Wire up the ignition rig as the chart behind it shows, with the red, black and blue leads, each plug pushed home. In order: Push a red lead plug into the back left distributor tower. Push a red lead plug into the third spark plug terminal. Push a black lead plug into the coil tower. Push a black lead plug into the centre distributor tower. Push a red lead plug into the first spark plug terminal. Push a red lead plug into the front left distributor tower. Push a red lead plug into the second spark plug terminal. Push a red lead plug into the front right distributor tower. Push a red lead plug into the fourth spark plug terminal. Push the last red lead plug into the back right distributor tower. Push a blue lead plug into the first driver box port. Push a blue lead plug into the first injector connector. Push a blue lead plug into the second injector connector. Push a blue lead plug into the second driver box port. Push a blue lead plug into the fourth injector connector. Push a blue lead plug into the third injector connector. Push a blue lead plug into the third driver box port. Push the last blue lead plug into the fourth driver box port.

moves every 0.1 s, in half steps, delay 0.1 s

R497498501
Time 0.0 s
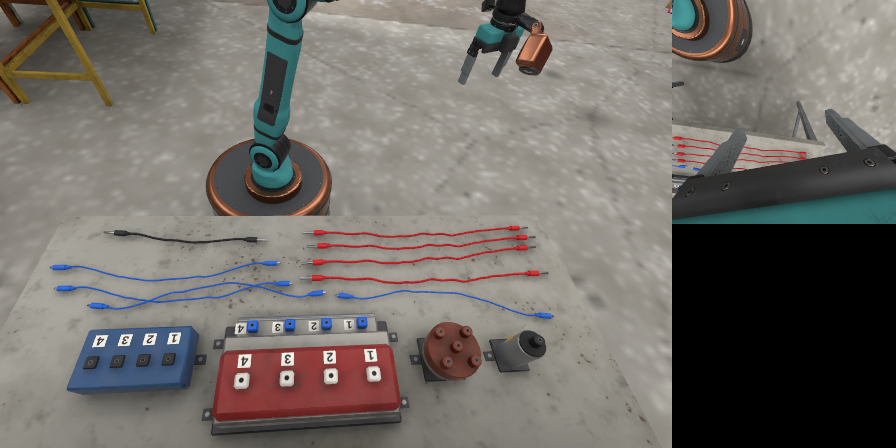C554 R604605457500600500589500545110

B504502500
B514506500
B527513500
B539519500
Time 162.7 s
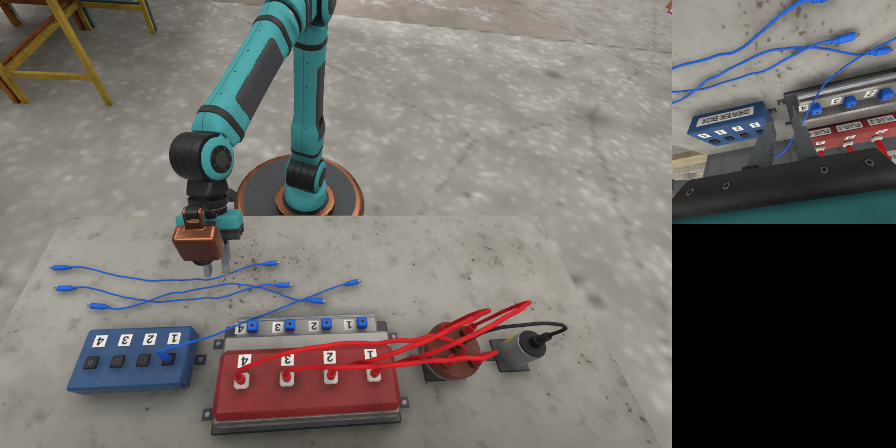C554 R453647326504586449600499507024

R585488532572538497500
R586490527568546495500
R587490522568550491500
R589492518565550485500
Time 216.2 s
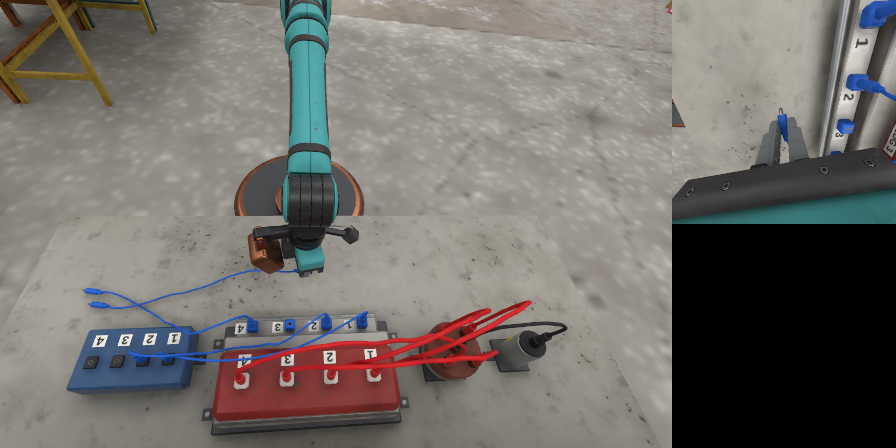C554 R493654334490599496531499405011

R482450461469446561500
R492456446464446558500
R500464438459444557500
R503470433455444554500
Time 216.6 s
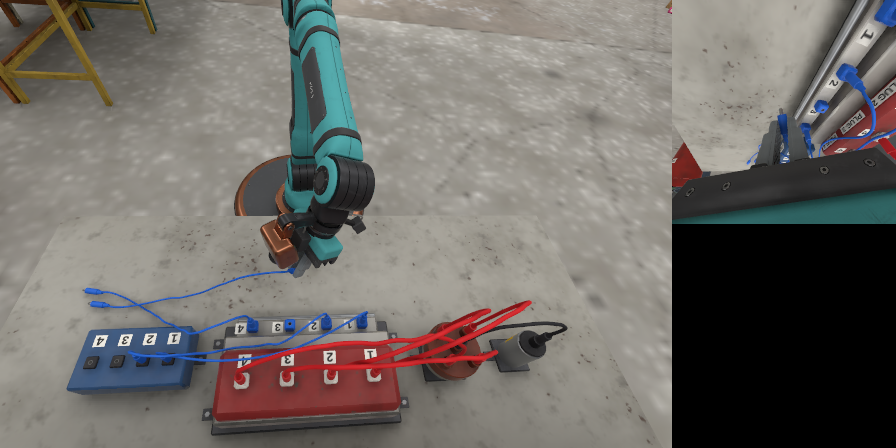C554 R489647328462589473558500418011

R504478430449444549500
R505486426446444545500
R501500429447446540500
R501516435450450534500
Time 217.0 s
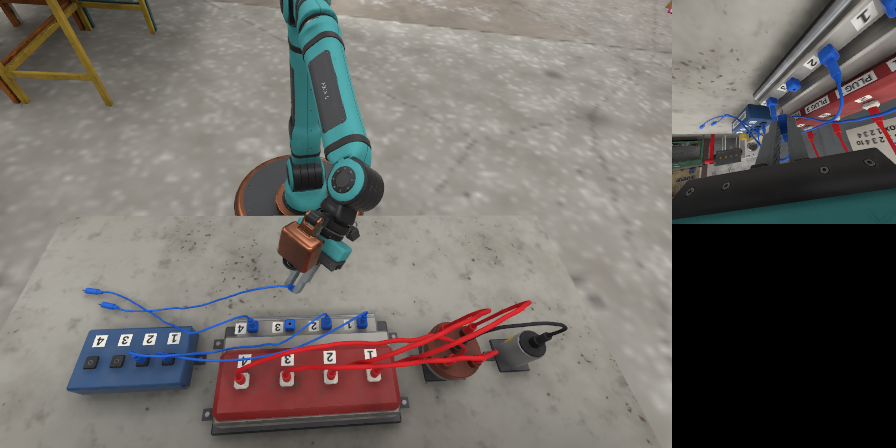C554 R489643316453564439579500439011

R499534447460460523500
R499548463472472515500
R498550479483484507500
R499540489
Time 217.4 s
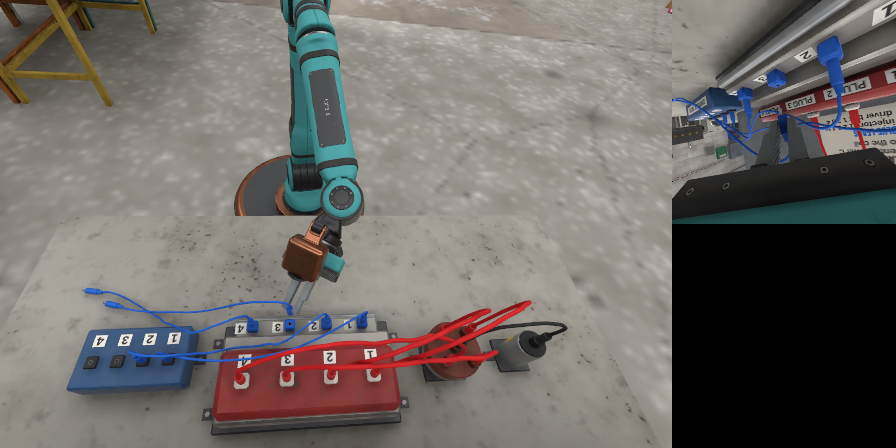C554 R489648307461543419590501457011

R501524497
R500510500
R501504502
hold
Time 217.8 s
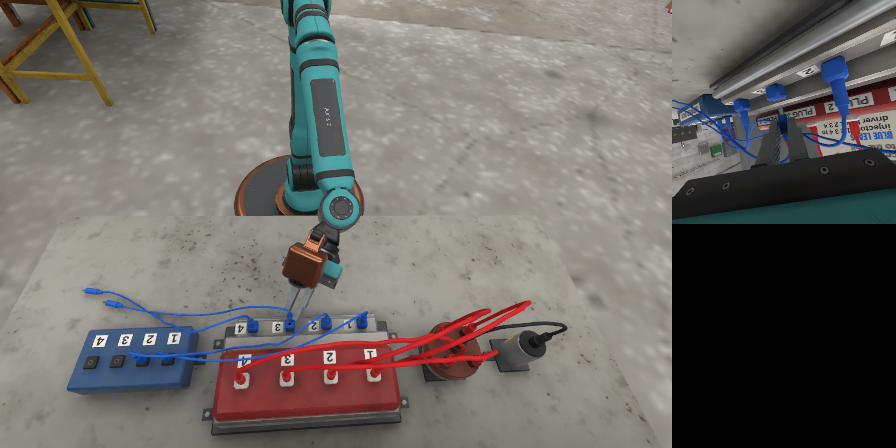C554 R489653306462541417591500459011

hold
hold
R499498503
R499500503
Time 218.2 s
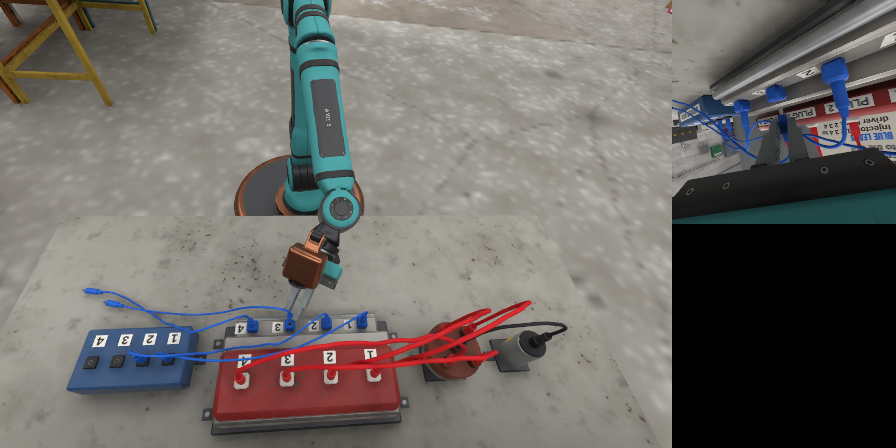C554 R489653306462541417591500459011

R496504502
R496506502
R496506502
R498508501
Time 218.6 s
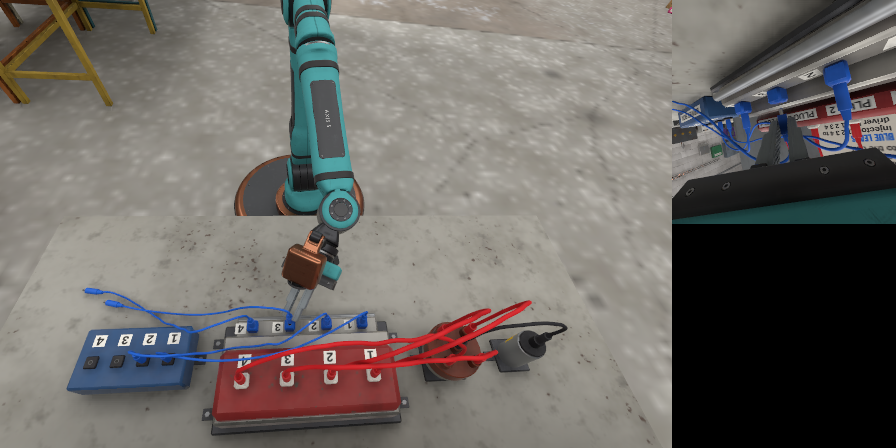C554 R488654306462541417591500459011

R498508501
R500510500
R499512503
R500512504
